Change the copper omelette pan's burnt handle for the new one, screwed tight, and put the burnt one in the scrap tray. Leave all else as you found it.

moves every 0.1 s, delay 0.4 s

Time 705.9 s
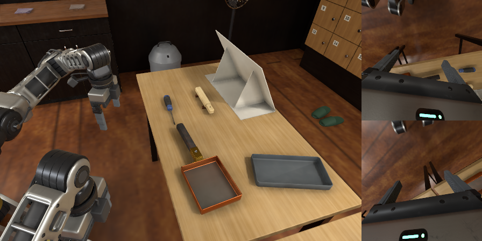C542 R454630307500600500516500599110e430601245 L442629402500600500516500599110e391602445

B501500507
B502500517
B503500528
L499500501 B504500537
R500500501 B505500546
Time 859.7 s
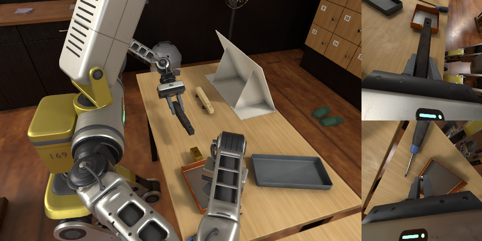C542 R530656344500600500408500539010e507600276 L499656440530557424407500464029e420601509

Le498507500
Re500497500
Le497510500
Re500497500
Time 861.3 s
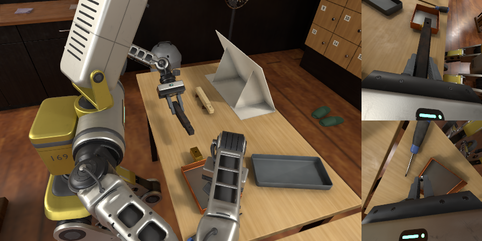C542 R530656344500600500408500539010e506600276 L499656440530557424407500464029e418609509

Le498507499
Re501496500
Le499505499
hold
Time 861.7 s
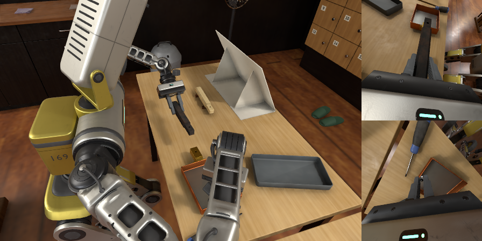C542 R529656344500600500408500539010e506600276 L499656440530557424407500464029e417612509

hold
L507497499500496500500
L515497498500492500500
L523495497500488500500
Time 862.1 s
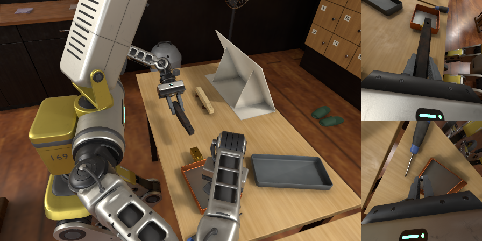C542 R529656344500600500408500539010e506600276 L499656440530557424407500464029e417612509

L529495496500484500500
L532495495500483500500
L533496495500483500500
L533496494500483499500
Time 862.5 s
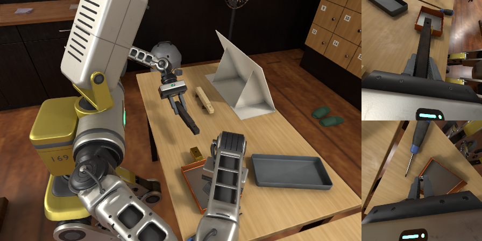C542 R530655344500600500408500539010e506601276 L502655439534557426409500458029e418613509

L533497494500482499500
L533497493499482500500
L534498492499483500500
L534499491500485500500
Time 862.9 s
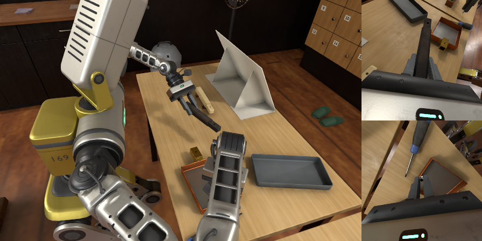C542 R530655344500600500408500539010e506601276 L517653437553558438424500436029e427612510

L534500488500487500500e545499492
L535500483500489500500
L536501479501489500500
L536503474500489500500
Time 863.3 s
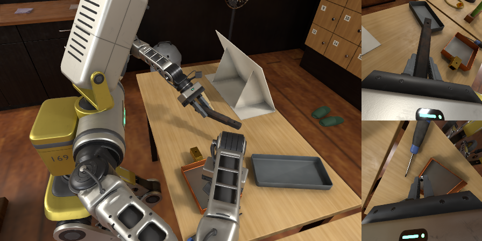C542 R530655344500600500408500539010e506601276 L532653433566557452442499419029e442612510

L535503471500490500500
L535504468500490500500e550506467
L534505466500490500500
L533506466501490500500
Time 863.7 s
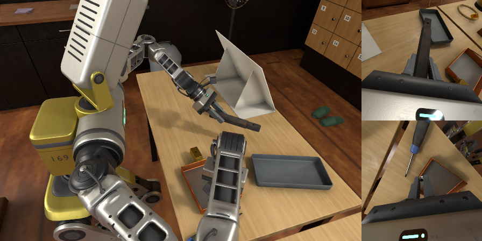C542 R530655344500600500408500539010e506601276 L545653427572558463454500411029e463613505

L533508466501490500500e540508456
L533507467500490500500
L531507468500490500500
L530508469500492500500
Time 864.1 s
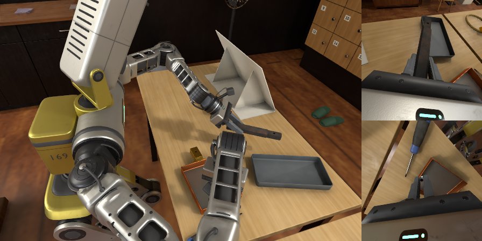C542 R530655344500600500408500539010e506600276 L562655411577558475470499405029e484616491

L529513470501494501500
L529517472501494501500e515506454
L526519473500495501500
L520516479500496501500
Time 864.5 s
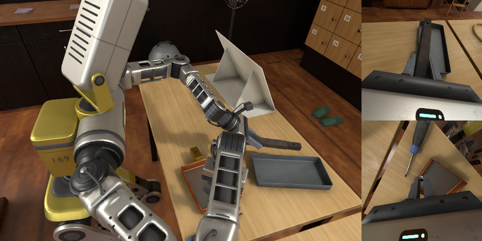C542 R530655344500600500408500539010e506602276 L576658396580558487484499401029e499619471

L514511486
L507506494
L502502499
hold
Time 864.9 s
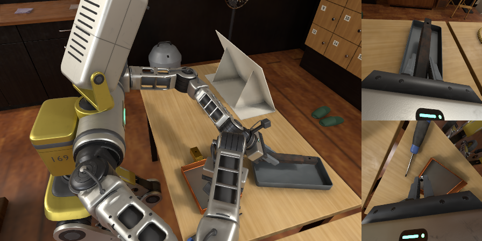C542 R530655344500600500408500539010e506601276 L587665384580560493492499400029e506623451

hold
L500500500
L500502500
L500505500
L499506500
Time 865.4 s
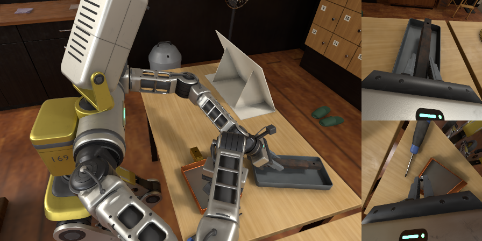C542 R530655344500600500408500539010e506601276 L590667381580560494493500400029e507624444

L499506500
L499506500
L500506500
L500506500
L500505500
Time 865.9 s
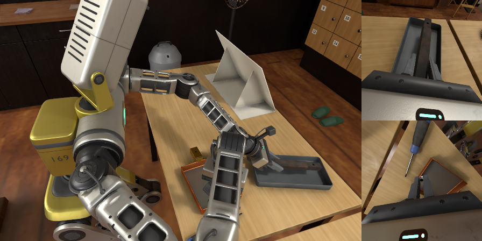C542 R530655344500600500408500539010e506601276 L590668381580560494493500400029e507625444

L500505500
L500505500
L500506500
L500506500
